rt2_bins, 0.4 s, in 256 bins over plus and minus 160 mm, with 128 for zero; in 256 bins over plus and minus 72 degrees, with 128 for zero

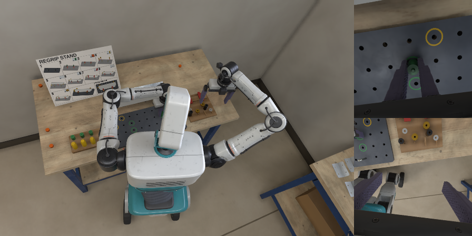R 372 -292 294, 0 0 -100, 0 -100 0, 128. L 448 -40 17, -1 0 -100, 28 -96 -1, 20. Base. Camera -295 123 1328, 47 -17 -87, -8 -99 15

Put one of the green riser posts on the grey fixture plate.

0 128 128 128 128 128 128 0 127 128 129 128 128 128 255 128 128 128
